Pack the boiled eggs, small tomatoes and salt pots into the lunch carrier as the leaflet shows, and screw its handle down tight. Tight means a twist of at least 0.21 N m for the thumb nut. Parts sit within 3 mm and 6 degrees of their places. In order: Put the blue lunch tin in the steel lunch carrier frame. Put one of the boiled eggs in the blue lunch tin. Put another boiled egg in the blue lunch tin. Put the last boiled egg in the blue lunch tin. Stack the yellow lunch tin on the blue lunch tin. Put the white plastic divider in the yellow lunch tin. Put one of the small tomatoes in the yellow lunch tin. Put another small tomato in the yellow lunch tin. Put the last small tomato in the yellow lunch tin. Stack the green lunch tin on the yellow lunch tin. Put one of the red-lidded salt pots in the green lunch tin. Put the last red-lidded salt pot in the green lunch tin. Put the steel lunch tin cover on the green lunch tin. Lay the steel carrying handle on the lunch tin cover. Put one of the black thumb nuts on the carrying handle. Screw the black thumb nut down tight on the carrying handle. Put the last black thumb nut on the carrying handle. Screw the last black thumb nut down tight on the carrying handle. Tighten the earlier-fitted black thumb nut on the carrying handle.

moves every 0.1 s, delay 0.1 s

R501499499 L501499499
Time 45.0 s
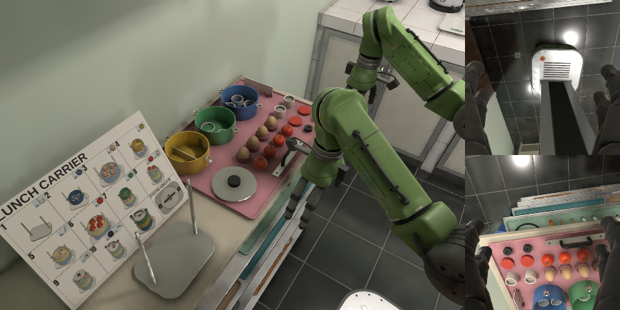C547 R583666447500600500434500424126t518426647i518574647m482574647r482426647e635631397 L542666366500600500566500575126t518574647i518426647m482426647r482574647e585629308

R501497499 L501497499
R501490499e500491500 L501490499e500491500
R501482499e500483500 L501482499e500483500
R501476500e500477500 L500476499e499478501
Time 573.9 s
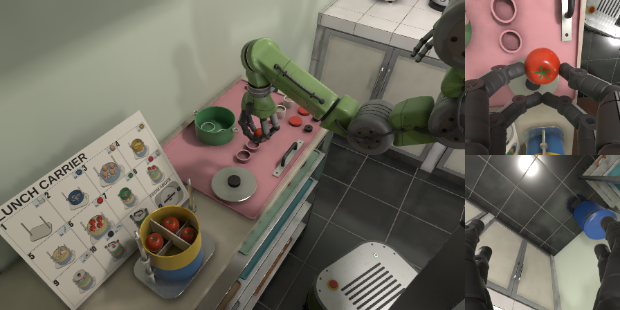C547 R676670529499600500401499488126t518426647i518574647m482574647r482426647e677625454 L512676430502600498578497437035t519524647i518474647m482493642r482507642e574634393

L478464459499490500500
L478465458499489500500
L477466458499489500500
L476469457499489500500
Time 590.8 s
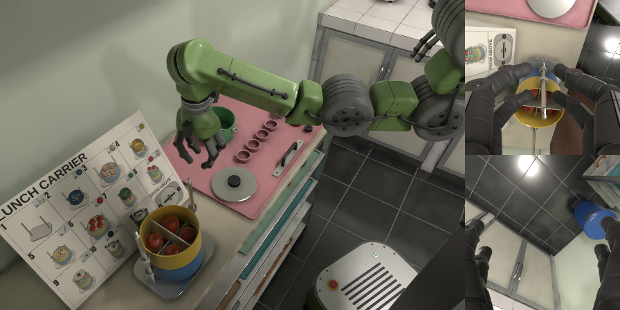C547 R676670529499600500401499488126t518426647i518574647m482574647r482426647e677625454 L477659392500600499588500453023t518519646i518481647m482481646r482519646e552614385

L513527528501511500500
L510519522501508500500
L507513516500506500500
L503506508
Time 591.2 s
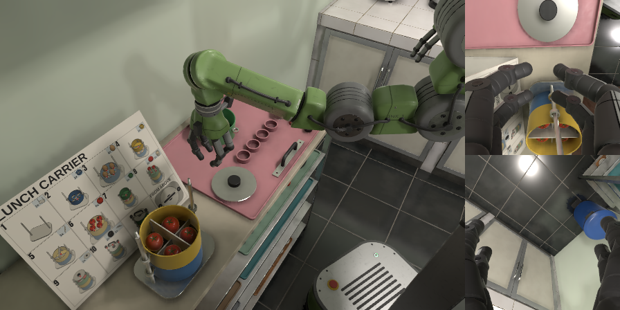C547 R676670529499600500401499488126t518426647i518574647m482574647r482426647e677625454 L482670405500600499580500440023t518519646i518481647m482481646r482519646e556622389

hold
hold
hold
hold
hold
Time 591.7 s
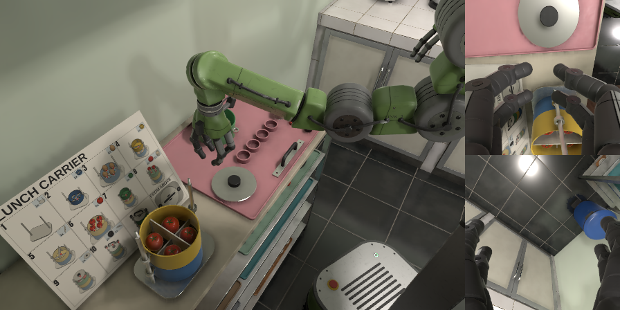C547 R676670529499600500401499488126t518426647i518574647m482574647r482426647e677625454 L483672407500600499578499438023t518519646i518481647m482481646r482519646e556622389

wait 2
L500500498
hold
L501499499
hold
B503502500
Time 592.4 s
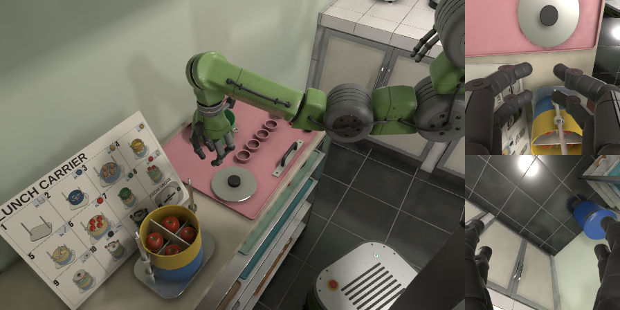C547 R676670529499600500401499488126t518426647i518574647m482574647r482426647e677625454 L482672407500600499578500438023t518519646i518481647m482481646r482519646e556622389

B513507500
B525512500
B532515500
B529514501
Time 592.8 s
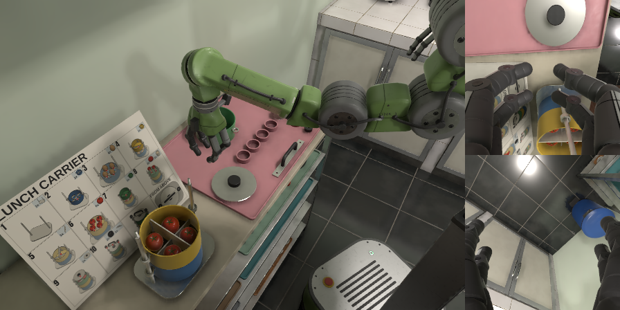C547 R672669532499600500401499488126t518426647i518574647m482574647r482426647e673625457 L478671410499600500578500438023t518519646i518481647m482481646r482519646e552622392

B518509501
hold
hold
hold
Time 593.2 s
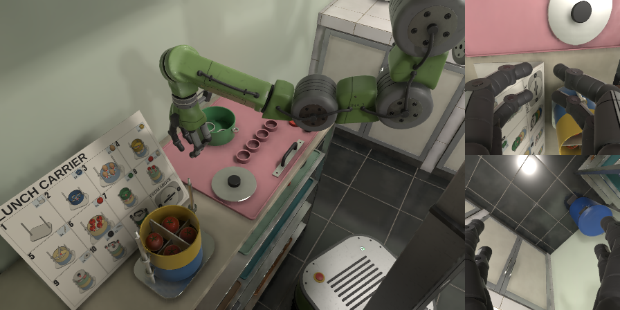C547 R661670538500600499401500488126t518426647i518574647m482574647r482426647e665625462 L468673416501600499579498438023t518519646i518481647m482481646r482519646e544622397

hold
hold
hold
L495503503500500500500
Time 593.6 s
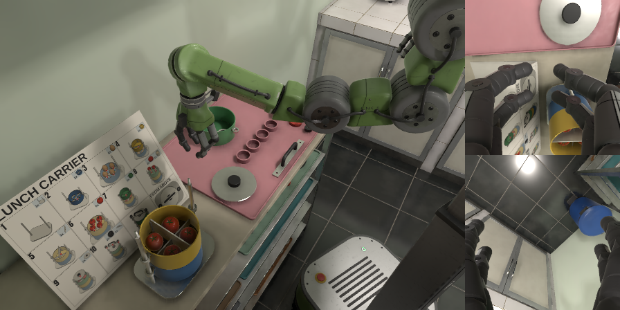C547 R665669536499600500401499488126t518426647i518574647m482574647r482426647e665625462 L472671414500600500578500438023t518519646i518481647m482481646r482519646e544622397

hold
hold
hold
R503499498 L505501513500504500500t500504500i500496500m500496500r500504500
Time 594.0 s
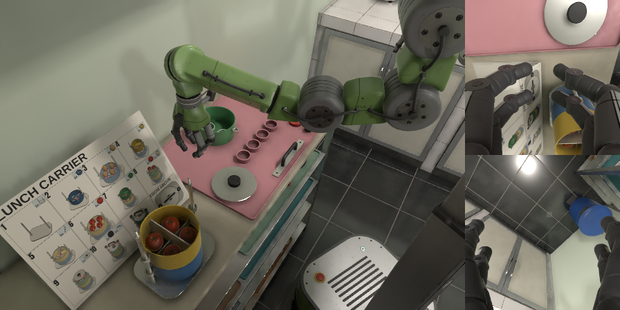C547 R663670537500600500401500488126t518426647i518574647m482574647r482426647e665625462 L470672414500600500579500438023t518519646i518481647m482481646r482519646e545623397

L505508530500509500500t500510500i500490500m500490500r500510500
L506514545500514500500t500515500i500485500m500485500r500515500
L507517550500516500500t500517500i500483500m500482500r500518500
L508517553500517501500t500517500i500482500m500482500r500518500
